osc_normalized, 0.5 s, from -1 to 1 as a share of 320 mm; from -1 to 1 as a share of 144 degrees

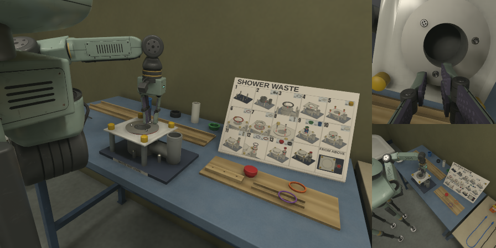R 614 73 970, 0 0 -100, -29 96 0, 20. Base. Camera 40 -398 1252, 81 46 -37, 52 -85 7

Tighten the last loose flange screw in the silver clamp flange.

[-0.017, 0.014, 0.000, 0.000, -0.001, 0.412, 0.67, 0.000, 0.000, 0.000]
